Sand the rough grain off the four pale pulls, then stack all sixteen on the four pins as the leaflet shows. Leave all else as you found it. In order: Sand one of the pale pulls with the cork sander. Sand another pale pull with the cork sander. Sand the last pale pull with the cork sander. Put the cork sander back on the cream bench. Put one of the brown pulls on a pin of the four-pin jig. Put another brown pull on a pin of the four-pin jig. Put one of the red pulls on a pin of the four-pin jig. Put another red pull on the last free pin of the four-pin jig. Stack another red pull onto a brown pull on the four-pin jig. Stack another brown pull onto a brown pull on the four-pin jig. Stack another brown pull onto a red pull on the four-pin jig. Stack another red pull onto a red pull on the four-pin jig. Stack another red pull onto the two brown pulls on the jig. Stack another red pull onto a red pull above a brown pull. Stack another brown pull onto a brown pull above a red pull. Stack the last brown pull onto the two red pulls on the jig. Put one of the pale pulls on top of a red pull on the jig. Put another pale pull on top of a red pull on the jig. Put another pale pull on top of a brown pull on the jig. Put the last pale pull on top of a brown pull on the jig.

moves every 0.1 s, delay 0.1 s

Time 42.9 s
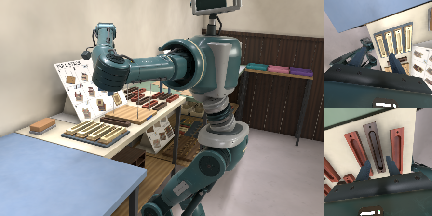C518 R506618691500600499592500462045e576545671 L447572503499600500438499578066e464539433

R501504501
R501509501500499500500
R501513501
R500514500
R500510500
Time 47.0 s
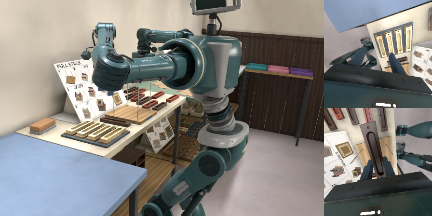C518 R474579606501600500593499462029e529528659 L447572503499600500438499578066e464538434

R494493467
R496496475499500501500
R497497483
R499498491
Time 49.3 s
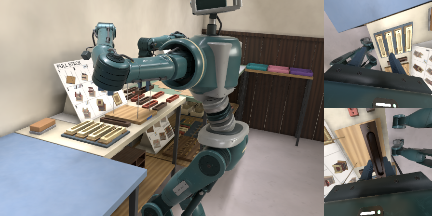C518 R478591586501600499593499462029e516532650 L447572503499600500438499578066e464538434

R499543500
R499543500e498520498
R499541500e498517498
R499535500e498517497
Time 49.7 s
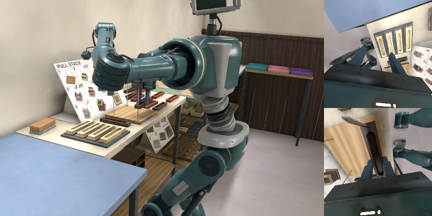C518 R478610586501600500593499462029e515541650 L447572503499600500438499578066e464539434

R499528501
R499518501
R499510500500500501515
R499504500
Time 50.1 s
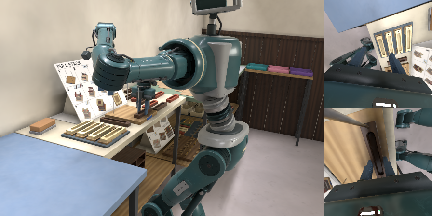C518 R478620586501600499593499462031e515547649 L447572504499600500438499578066e464538434

hold
hold
hold
hold
R500490500
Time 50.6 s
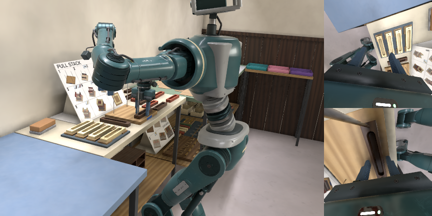C518 R478620586500600500593500462044e515548649 L447572503499600500438499578066e464538434

R500480500
R500469500
R500463502
R496465509
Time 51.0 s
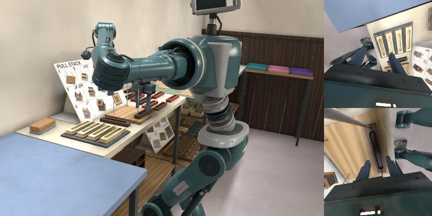C518 R478611586500600499593500462044e515544649 L447572503499600500438499578066e464538434

R492472517
R488479526
R487484532500501499500
R488490537
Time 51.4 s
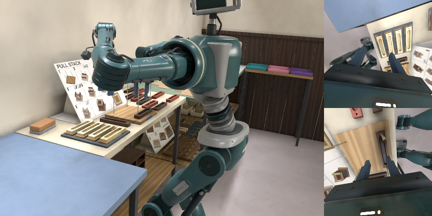C518 R474600594500600499593500462044e518537653 L447572503499600500438499578066e464538434

R490495540
R494499544
R498503547
R501508548
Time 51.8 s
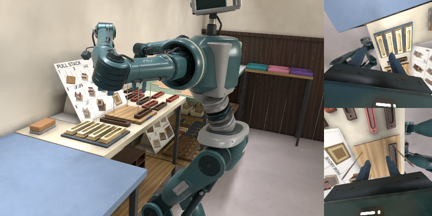C518 R470598611500600499592499461044e526537658 L447572503499600500438499578066e464538434

R503512548
R503515547e522503511
R504517546
R504518544
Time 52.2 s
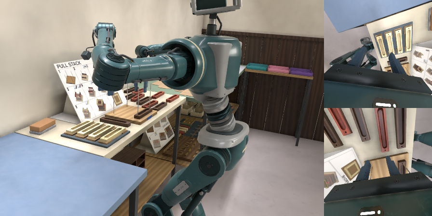C518 R471603631500600499592499461044e536539664 L447572503499600500438499578066e464539434

R504520543
R503520540500499500500
R503519536
R503517530
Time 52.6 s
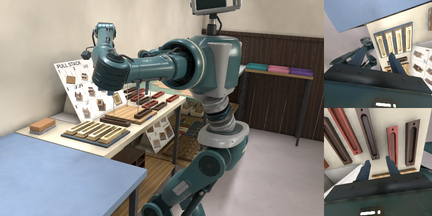C518 R473611649500600499593499462044e543542667 L447572504499600500438499578066e464539434

R503515524
R502512515
R500508507
R500504502
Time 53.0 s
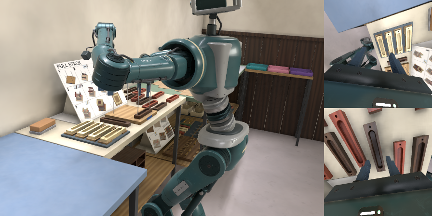C518 R474617657500600499593500462044e546545668 L447572504499600500438499578066e464539434

hold
R500500500
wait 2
R501506500
R502512501
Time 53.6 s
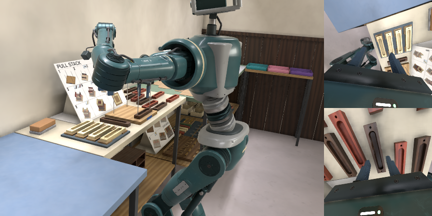C518 R474618658500600499593500462044e546545668 L447572503499600500438499578066e464539434

R501515501
R500514500
R500511499
R500507500500500500475
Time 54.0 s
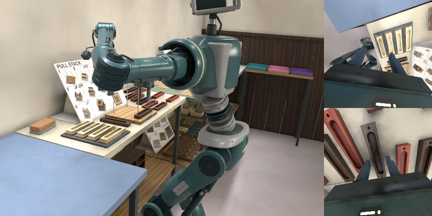C518 R474624658500600499593500462044e545548668 L447572503499600500438499578066e464539434

hold
R500502500
hold
R500499499
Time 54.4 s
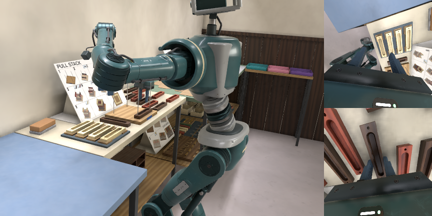C518 R474625658500600500593500462030e545548667 L447572503499600500438499578066e464539434

R500491500
R500481500
R500473500
R500471500
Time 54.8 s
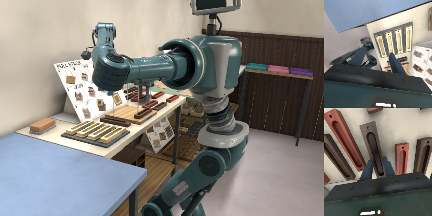C518 R474620658500600499593500462030e546547668 L447572504499600500438499578066e464539434

R500477501
R500485500
hold
R500498500
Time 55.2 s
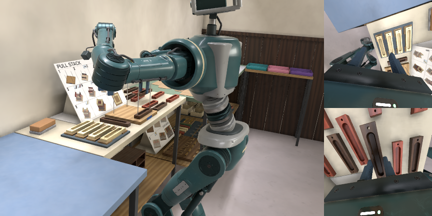C518 R474612658500600499593500462030e547543668 L447572503499600500438499578066e464539434

hold
R500500500
R500499498
R499494490
R498488480e495491499
R497483469
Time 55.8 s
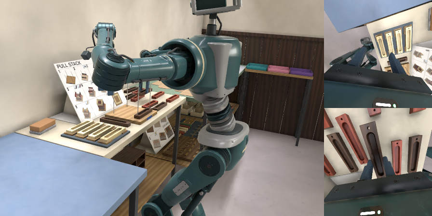C518 R474611656500600499593500462030e547543668 L447572504499600500438499578066e464539434

R496479463
R495476458
R494474455
R493474453
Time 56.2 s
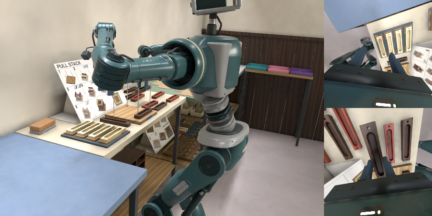C518 R472602642500600499593500462030e542538667 L447572504499600500438499578066e464538434

R491472452
R489472452
R487473453500500500500
R484475457
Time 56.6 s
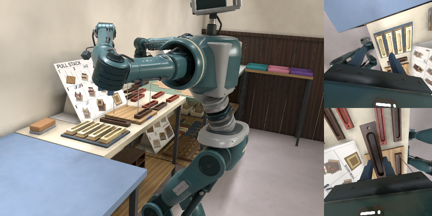C518 R469591622500600499593500462030e532533662 L447572504499600500438499578066e464538434

R481476461e470483476
R478478467
R478481473
R482486481
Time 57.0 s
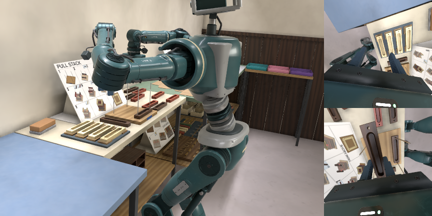C518 R461581605501600500592499462030e519527652 L447572503499600500438499578066e464539434

R487491487
R493496494
hold
R500500500
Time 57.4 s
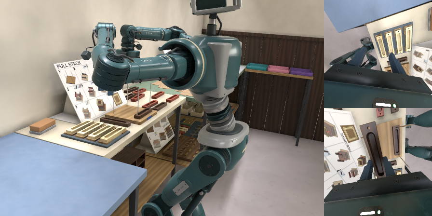C518 R455576599500600500592500462030e513525646 L447572503499600500438499578066e464539434

hold
hold
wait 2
R489502500
R479504499
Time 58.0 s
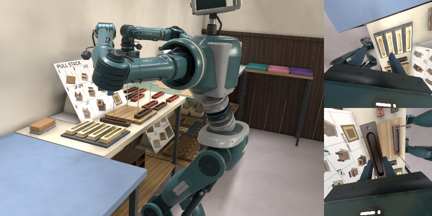C518 R455576599500600500592500462030e513525646 L447572504499600500438499578066e464539434

R478506499
R484507499
R491508500
R496508500
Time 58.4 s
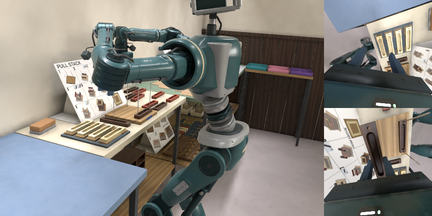C518 R447579599500600500592500462030e509527641 L447572503499600500438499578066e464539434

R499509500
R500510500
R501514500
R500519500
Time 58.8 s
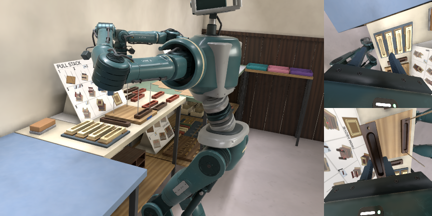C518 R446583599500600500593500462030e508529641 L447572503499600500438499578066e464539434

R500529500
R500538500
R500543500
R500543500
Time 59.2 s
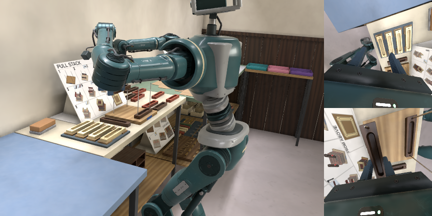C518 R447596599500600500593500462030e508534641 L447572504499600500438499578066e464539434

R500542500
R499541499
R500536499
R500528499
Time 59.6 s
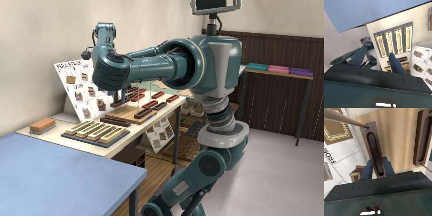C518 R447614599500600500593500462030e507544640 L447572504499600500438499578066e464539434

R500518500
R500509500500501500515
R499503500
R500501500500500500500
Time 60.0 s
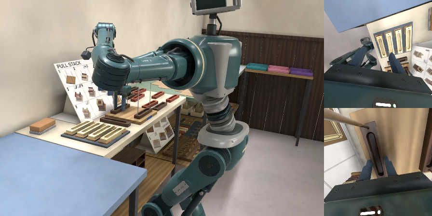C518 R447621599500600500592500461039e507548640 L447572503499600500438499578066e464539434

R500501500
hold
R500500500
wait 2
R500490500
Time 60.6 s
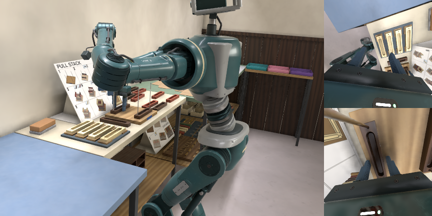C518 R447621599500600500592500462045e507548639 L447572503499600500438499578066e464539434

R500480500
R500468500
R501461502
R503456509
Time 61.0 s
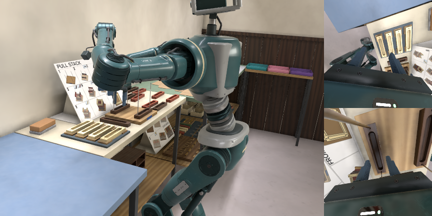C518 R447611599500600500592500462045e507545640 L447572503499600500438499578066e464539434

R507456516
R510458525
R513460531
R515467537
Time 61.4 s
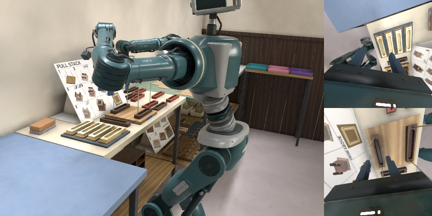C518 R450593607500600500592500462045e511535646 L447572503499600500438499578066e464539434

R518476543
R521487547e531492524
R523496549
R524505549500499500500
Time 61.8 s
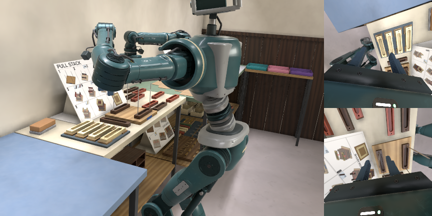C518 R458585625500600500592500462045e523530656 L447572503499600500438499578066e464539434

R525511550
R525515550
R525518550
R526520548
